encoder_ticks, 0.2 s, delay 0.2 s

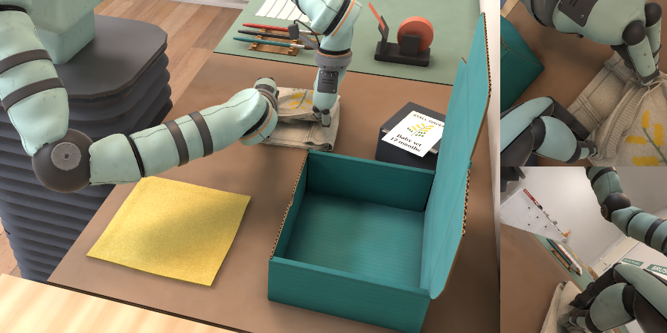R joints 36 34 -40 93 120 -59 -53, 428 -5 40, 0 53 -85, -3 85 53, 0, tips 11 30 105, 19 41 105, 2 39 106. L joints 75 14 -59 58 96 -100 -2, 537 9 42, 0 52 -85, -7 85 52, 1, tips 11 -34 105, 14 -47 106, 4 -49 104. Torso joints 246. Base. Camera 657 -894 642, -22 74 -63, 96 28 0
2458,2429,1588,3106,3410,1372,1447,0,11,30,105,19,41,105,2,39,106,2900,2208,1374,2704,3138,912,2023,1,11,-34,105,14,-47,106,4,-49,104,246,0,0,2048

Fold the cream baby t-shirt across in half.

2439,2427,1610,3095,3450,1356,1410,0,15,51,97,16,27,99,4,32,102,2926,2167,1356,2645,3134,889,2031,0,15,-53,97,16,-32,100,3,-46,103,246,0,0,2048
